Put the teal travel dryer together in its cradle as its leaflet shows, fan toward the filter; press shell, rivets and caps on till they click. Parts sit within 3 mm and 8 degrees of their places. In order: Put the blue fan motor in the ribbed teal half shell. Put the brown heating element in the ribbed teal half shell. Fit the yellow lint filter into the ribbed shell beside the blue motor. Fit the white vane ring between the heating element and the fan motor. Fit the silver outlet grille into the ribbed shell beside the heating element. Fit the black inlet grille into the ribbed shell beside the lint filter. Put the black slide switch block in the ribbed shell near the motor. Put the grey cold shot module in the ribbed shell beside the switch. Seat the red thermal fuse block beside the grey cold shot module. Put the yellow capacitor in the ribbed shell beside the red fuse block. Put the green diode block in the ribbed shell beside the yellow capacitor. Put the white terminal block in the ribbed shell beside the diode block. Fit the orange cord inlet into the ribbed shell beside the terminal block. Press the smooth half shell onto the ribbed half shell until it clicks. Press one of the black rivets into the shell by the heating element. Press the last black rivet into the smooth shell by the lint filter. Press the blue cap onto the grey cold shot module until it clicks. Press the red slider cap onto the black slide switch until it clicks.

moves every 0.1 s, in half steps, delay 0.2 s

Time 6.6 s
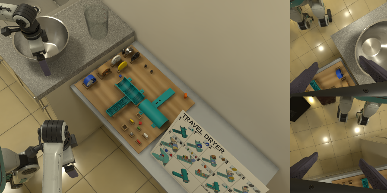C562 R450758319500600500464500593128e446724252 L412755419500600500463500593128e339697432

hold
R500494500 L500494500
R500480500e500482500 L500480500e500482500
R500464500e500464500 L500464500e500464500
R500454500e500456500 L500454500e500456500
R500452500e499456502 L500452500e500456497
R500456500e499458502 L500456500e500458497
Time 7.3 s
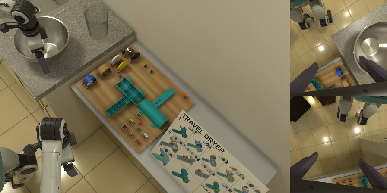C562 R450752319500600500464500593128e446720252 L412749419500600500463500593128e339693431

R500466500e501464498 L500466500e499462502
R500484500e502476497 L500484500e499474504
hold
hold
hold
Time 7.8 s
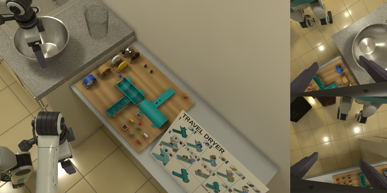C562 R450744319500600500464500593128e446709252 L412741419500600500463500593128e339683432

hold
hold
B506500494
B518500482
B533499468
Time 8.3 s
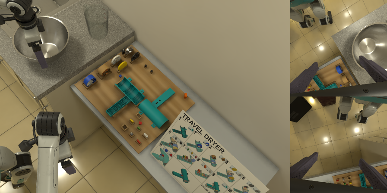C562 R450744319500600500464500593128e446710252 L412741419500600500463500593128e339683432

B545498457
R506502499 L508502498 B554498448
B558497444
B557497444
B553497448
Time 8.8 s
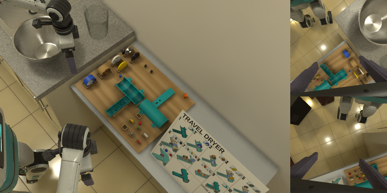C562 R470743309500600500478500598128e455710244 L449741414500600500478500598128e372683437

B545498456
L496498500 B533499467
B519499481
B507500495
L493498502 B503500509
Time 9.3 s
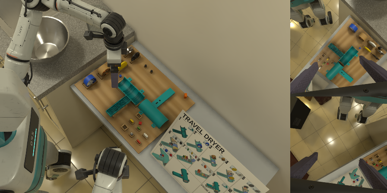C562 R492744294499600500495500600128e466710232 L488741401499600500494500600128e420683436

B507500522
R503500503 B514500533
L506502502 B521501543
R503502503 B526501553
L498500504 B529502562
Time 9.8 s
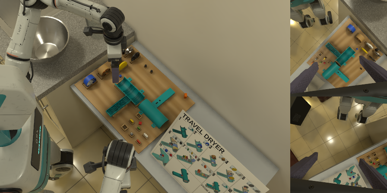C562 R498743302500600500488500599128e475709236 L486741408500600500487500599128e419683438

B531502568
R499500502 B533502572
B534502575
B534503576
B533503574
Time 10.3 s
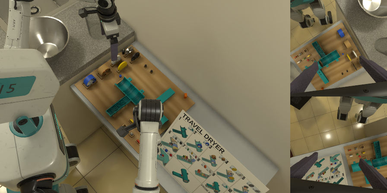C562 R517744334500600500463500593128e510709263 L478741434500600500463500593128e406683446

L499500501 B532502571
B530502566
B527501559
B522501550
B518501540
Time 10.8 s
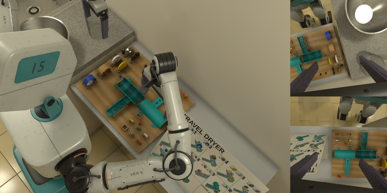C562 R527744373500600500439500580128e539709304 L463741459500600500439500579128e390683450

L501498497 B513501529
R501500497 B508500517
L503500498
hold
hold
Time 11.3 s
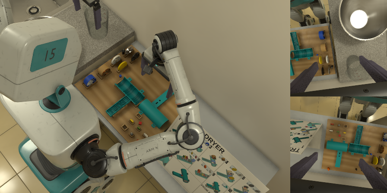C562 R528744390500600500431500572128e550709326 L454741468500600500430500572128e381683450

R500500500
hold
hold
hold
hold
L498498501
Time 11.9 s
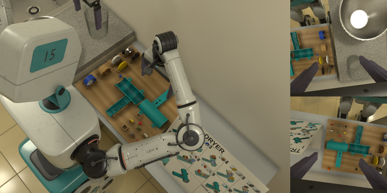C562 R528744389500600500431500572128e550710326 L454741467500600500430500572128e382683450

L495496503502498499500
L490492506501498497500
L485488509502496496500
L480484513502494496500e474500492
L473480514501494495500e469498488
L469478514502494492500e462502488
